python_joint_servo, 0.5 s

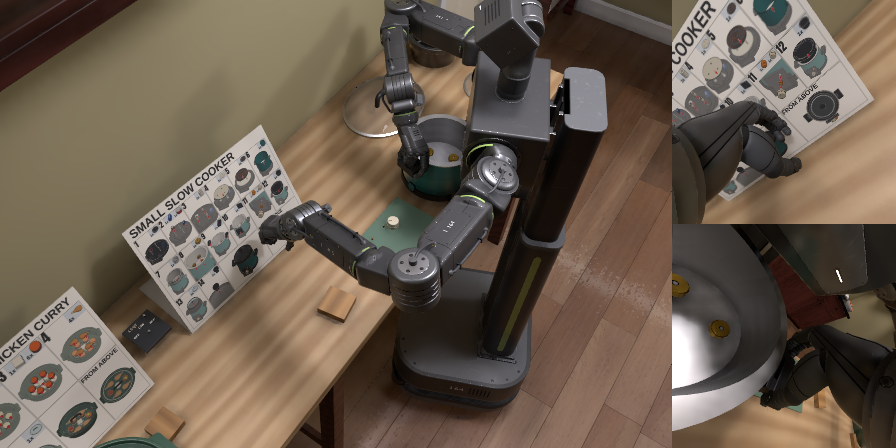R joints 87 37 -93 139 98 -51 -47, 249 11 123, 17 20 -96, -76 65 0, 55, tips 13 2 105, 20 70 105, 5 70 105, -9 36 47, -19 35 43. L joints 109 71 -120 109 82 -40 16, 520 291 104, -1 0 -100, -89 45 1, 34, tips 13 -16 104, 20 -62 106, 6 -63 105, -8 -34 55, -18 -33 50. Torso joints 732. Base. Camera 204 1169 1399, 12 -59 -80, -98 -20 0
right.servo_j([1.511, 0.637, -1.619, 2.429, 1.719, -0.895, -0.822])
right.gripper.move(0.055)
right.move_thumb(0.013, 0.002, 0.105)
right.move_index(0.020, 0.070, 0.105)
right.move_middle(0.005, 0.070, 0.105)
right.move_ring(-0.009, 0.036, 0.047)
right.move_little(-0.019, 0.035, 0.043)
left.servo_j([1.907, 1.232, -2.103, 1.910, 1.439, -0.706, 0.272])
left.gripper.move(0.034)
left.move_thumb(0.013, -0.016, 0.104)
left.move_index(0.020, -0.062, 0.106)
left.move_middle(0.006, -0.063, 0.105)
left.move_ring(-0.008, -0.034, 0.055)
left.move_little(-0.018, -0.033, 0.050)
torso.move(0.732)
base.move(0.000, 0.000, 0.000)

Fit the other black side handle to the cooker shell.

right.servo_j([1.484, 0.637, -1.645, 2.424, 1.676, -0.885, -0.827])
right.gripper.move(0.040)
right.move_thumb(0.014, 0.022, 0.104)
right.move_index(0.019, 0.060, 0.105)
right.move_middle(0.006, 0.062, 0.104)
right.move_ring(-0.009, 0.037, 0.047)
right.move_little(-0.018, 0.035, 0.043)
left.gripper.move(0.033)
left.move_thumb(0.012, -0.016, 0.104)
left.move_index(0.020, -0.061, 0.105)
left.move_little(-0.017, -0.033, 0.049)
